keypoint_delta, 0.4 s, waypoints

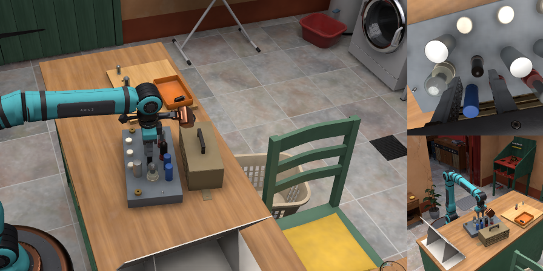R -130 1179 1207, 0 100 0, -17 0 98, 36. Base. Camera 1312, 4 67 74, 100 -5 0

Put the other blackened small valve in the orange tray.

R501504502500500500500500500 B500500500
